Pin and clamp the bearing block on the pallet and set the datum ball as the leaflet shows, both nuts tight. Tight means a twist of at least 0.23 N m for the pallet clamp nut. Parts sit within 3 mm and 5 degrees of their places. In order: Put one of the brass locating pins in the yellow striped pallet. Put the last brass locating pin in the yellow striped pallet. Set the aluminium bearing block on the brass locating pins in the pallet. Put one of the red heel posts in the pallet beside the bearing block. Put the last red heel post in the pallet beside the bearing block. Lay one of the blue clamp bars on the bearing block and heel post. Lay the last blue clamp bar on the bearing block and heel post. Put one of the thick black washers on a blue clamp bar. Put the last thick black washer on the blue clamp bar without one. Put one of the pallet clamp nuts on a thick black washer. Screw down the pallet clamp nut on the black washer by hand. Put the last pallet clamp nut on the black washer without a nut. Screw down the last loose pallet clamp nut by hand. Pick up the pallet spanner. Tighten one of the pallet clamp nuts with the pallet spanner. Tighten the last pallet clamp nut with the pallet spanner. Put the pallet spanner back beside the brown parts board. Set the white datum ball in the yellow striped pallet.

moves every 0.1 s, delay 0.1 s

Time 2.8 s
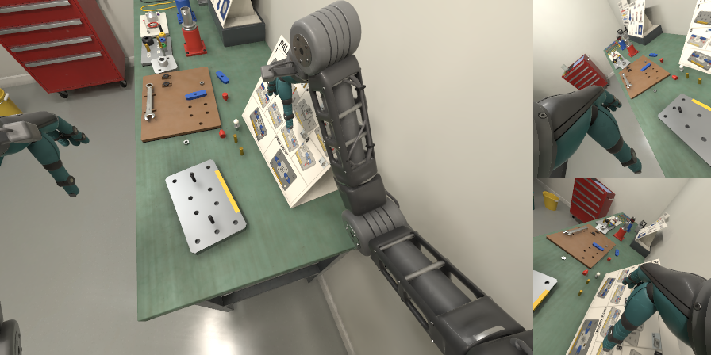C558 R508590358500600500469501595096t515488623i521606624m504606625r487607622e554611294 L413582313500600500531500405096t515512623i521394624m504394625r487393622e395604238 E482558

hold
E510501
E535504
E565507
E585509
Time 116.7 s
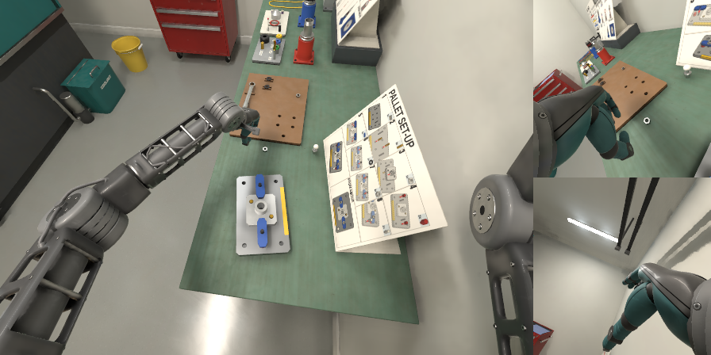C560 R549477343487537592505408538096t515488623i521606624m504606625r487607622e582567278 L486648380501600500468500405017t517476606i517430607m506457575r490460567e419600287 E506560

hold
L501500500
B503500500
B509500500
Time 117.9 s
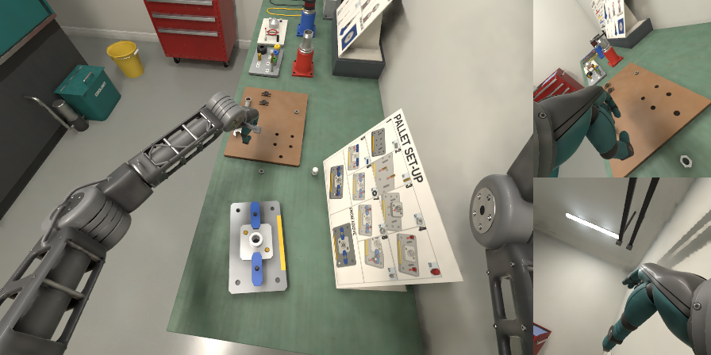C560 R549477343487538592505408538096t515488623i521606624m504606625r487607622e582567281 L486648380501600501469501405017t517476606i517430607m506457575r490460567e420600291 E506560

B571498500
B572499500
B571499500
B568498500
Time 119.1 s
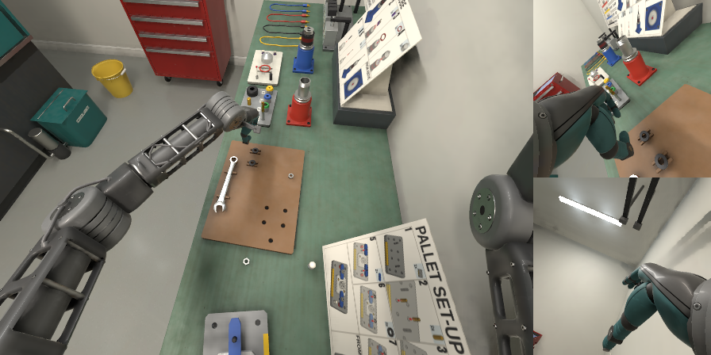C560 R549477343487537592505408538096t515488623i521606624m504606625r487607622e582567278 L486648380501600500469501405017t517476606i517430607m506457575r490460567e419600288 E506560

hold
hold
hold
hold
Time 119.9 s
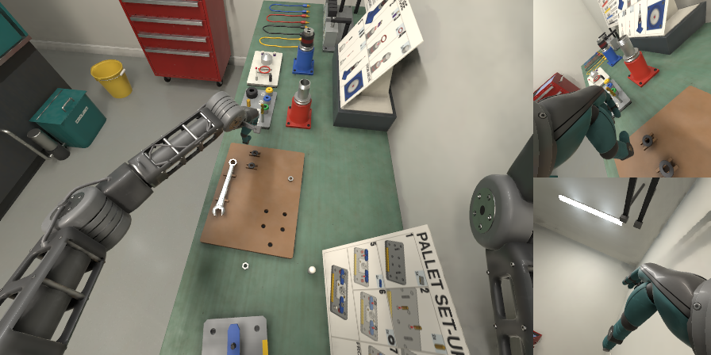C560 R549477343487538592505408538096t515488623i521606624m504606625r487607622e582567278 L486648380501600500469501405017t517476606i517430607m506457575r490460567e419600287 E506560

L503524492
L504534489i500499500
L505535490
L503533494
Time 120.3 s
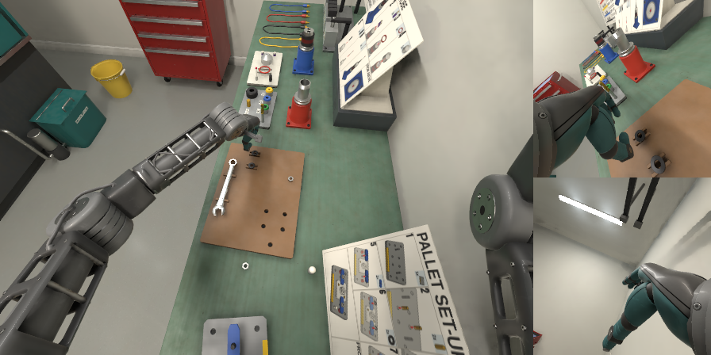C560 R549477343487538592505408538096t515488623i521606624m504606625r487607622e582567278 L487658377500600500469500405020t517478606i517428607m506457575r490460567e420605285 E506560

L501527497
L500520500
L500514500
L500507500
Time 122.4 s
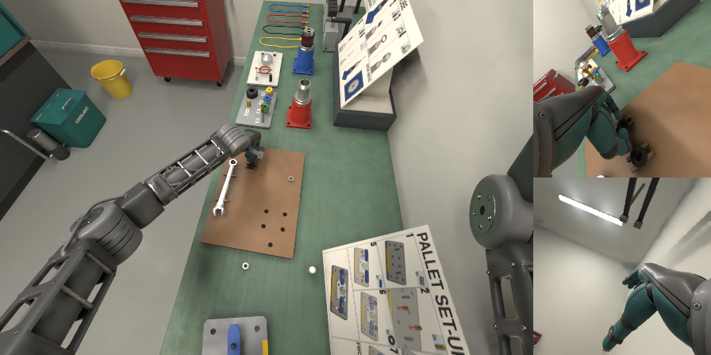C560 R549477343487538592505408538096t515488623i521606624m504606625r487607622e582567278 L487669376500600500469501405009t518471606i518437608m506456570r490460562e422609283 E506560

hold
Lm500500497r500499497
L501500500
L501498500
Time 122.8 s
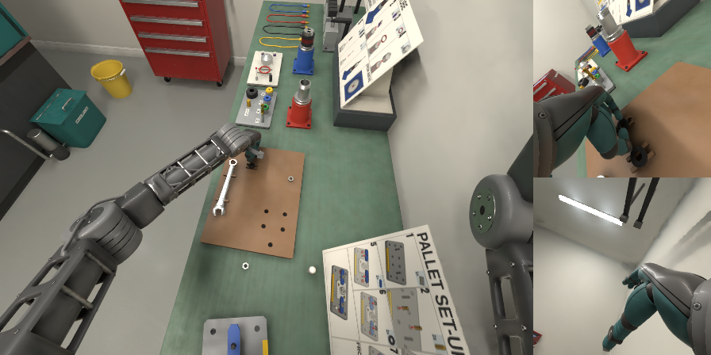C560 R549477343487538592505408538096t515488623i521606624m504606625r487607622e582567278 L487669376500600500469501405009t518471607i518437608m506456567r490459559e422609283 E506560

L501495500m500499498r500499499
L500493500
L499490501
L500487500
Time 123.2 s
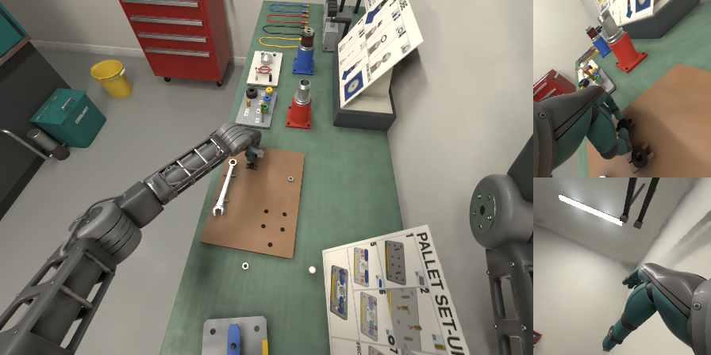C560 R549477343487538592505408538096t515488623i521606624m504606625r487607622e582567278 L487667376500600500469500405009t518471607i518437608m506455565r490458558e421608284 E506560

L501482495500502500500
L500479488499505500500e483493500
L500476477499509500500e474493497
L500475467500513500500e468495493
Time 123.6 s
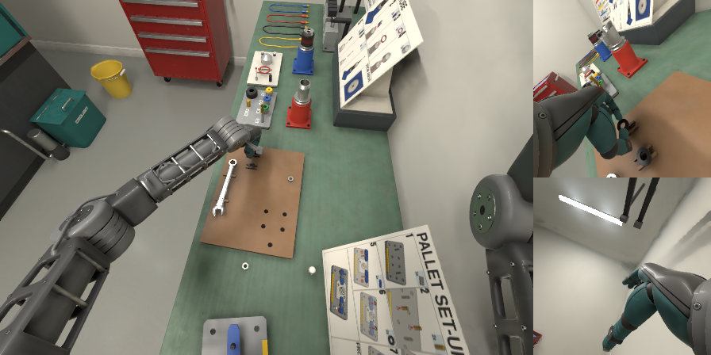C560 R549477343487538592505408538096t515488623i521606624m504606625r487607622e582567278 L487659373500600500464500407009t518471607i518437608m506455565r490458557e415605283 E506560

L501478458500516499500e466497489
L501483455499518499500e467497488
L501490453499519500500
L502495453499519500500
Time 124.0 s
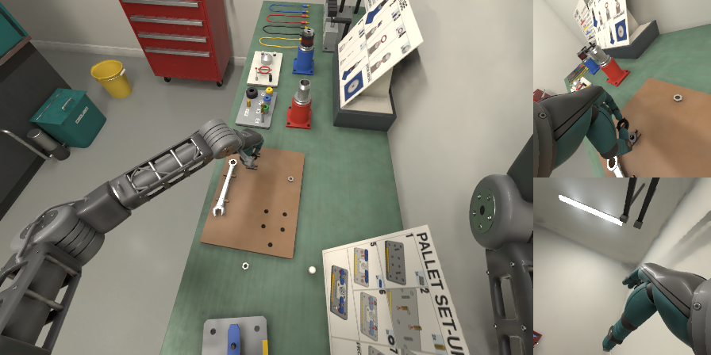C560 R549477343487538592505408538096t515488623i521606624m504606625r487607622e582567278 L488651356501600501444501417009t518471607i518437608m506455565r490458557e401605279 E506560

L502499453499518500500
L501500453499518500500
L501500453499519500500
L502500454499519499500
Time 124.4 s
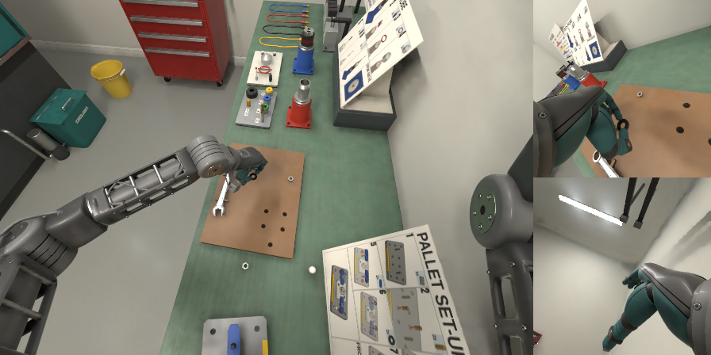C560 R549477343487538592505408538096t515488623i521606624m504606625r487607622e582567278 L488650336501600500424501435009t518471607i518437608m506455565r490458557e391604273 E506560

L502500454500519499500
L501500454500518500500e485495490
L501500455499517500500e486494491
L501499461499516500500
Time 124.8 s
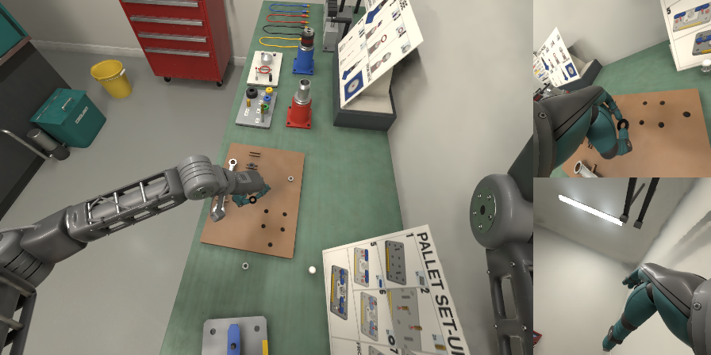C560 R549477343487538592505408538096t515488623i521606624m504606625r487607622e582567278 L489650317501600501410501457009t518471607i518437608m506455565r490458557e385603268 E506560

L501500475499510500500
hold
hold
hold
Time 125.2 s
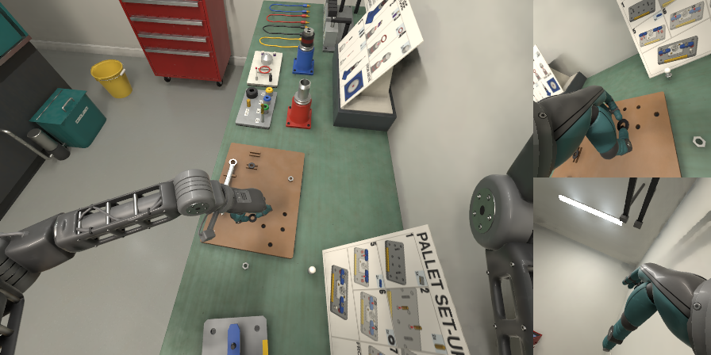C560 R549477343487538592505408538096t515488623i521606624m504606625r487607622e582567278 L489650308501600500405501468009t518471607i518437608m506455565r490458557e383603267 E506560

hold
B499500500
B493500500
B483501500
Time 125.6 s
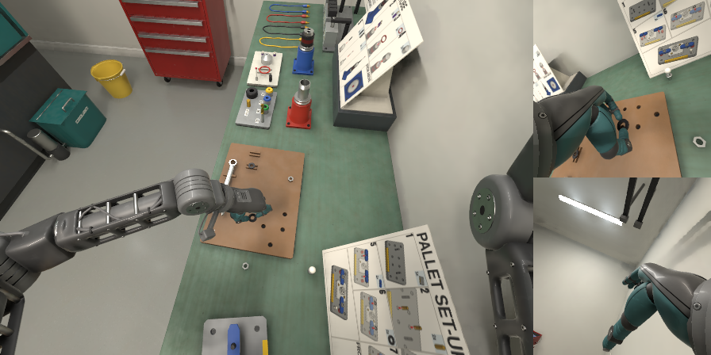C560 R549477343487537592505408538096t515488623i521606624m504606625r487607622e582567277 L489650308501600500405501468009t518471607i518437608m506455565r490458557e383603267 E506560

B471501500
B459501500
B449501501
B441501501
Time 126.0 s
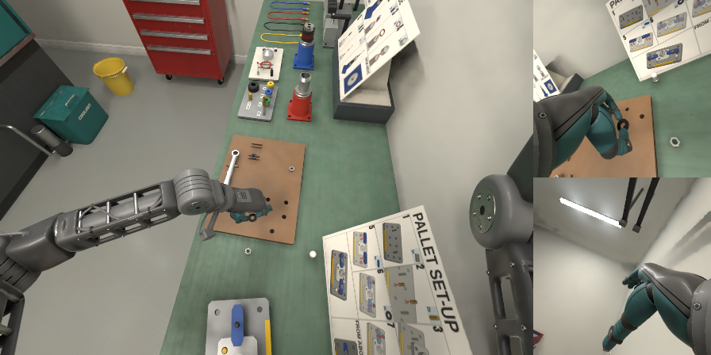C560 R549477343487537592505408538096t515488623i521606624m504606625r487607622e582567277 L489650308501600500405501468009t518471607i518437608m506455565r490458557e383603267 E506560

B436501501
B433502500
B432502500
B434502500
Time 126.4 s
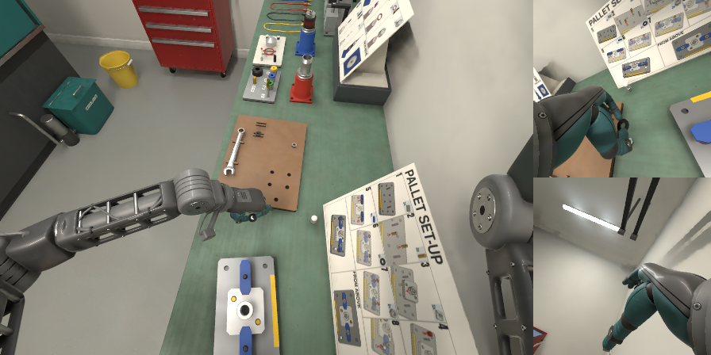C560 R549477343487538592505408538096t515488623i521606624m504606625r487607622e582567278 L489650308501600500405501468009t518471607i518437608m506455565r490458557e383603267 E506560

B439501501
B446501501
B455501500
B465501500
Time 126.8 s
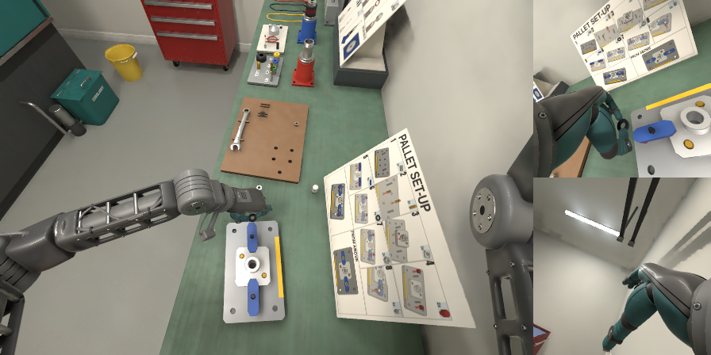C560 R549477343487538592505408539096t515488623i521606624m504606625r487607622e582567278 L489650308501600500405501468009t518471607i518437608m506455565r490458557e383603267 E506560

B477501500
B489501500
hold
hold
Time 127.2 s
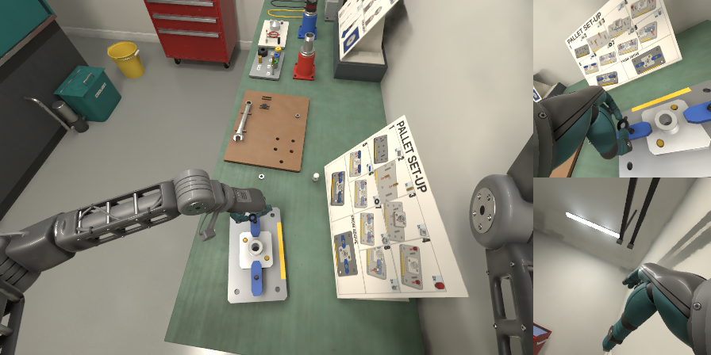C560 R549477343487538592505408538096t515488623i521606624m504606625r487607622e582567278 L489650308501600500405501468009t518471607i518437608m506455565r490458557e383603267 E506560

hold
hold
hold
hold
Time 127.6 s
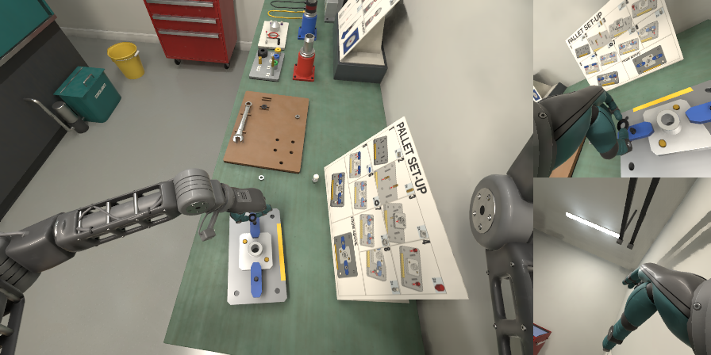C560 R549477343487538592505408538096t515488623i521606624m504606625r487607622e582567278 L489650308501600500405501468009t518471607i518437608m506455565r490458557e383603267 E506560

L502507500t500497497i500504499
L503513500
L503516500
L501514500
L500510500501500501500
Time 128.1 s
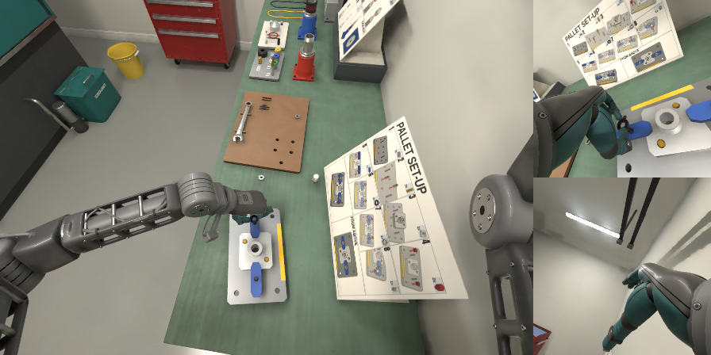C560 R549477343487538592505408538096t515488623i521606624m504606625r487607622e582567278 L490655308501600500405501468009t518470606i517437609m506455565r490458557e384605266 E506560

hold
hold
hold
L499500500500500499500
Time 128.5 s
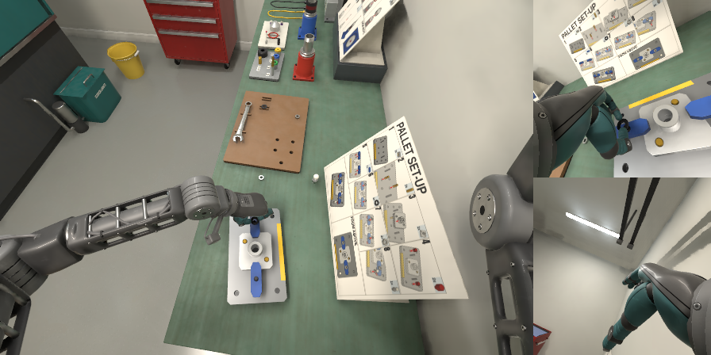C560 R549477343487538592505408538096t515488623i521606624m504606625r487607622e582567278 L490657308500600500405500468009t518470606i517437609m506455565r490458557e385606266 E506560

L499500500499500497500
L499500500499500495500
L499501500499500494500
L499502500498500495500
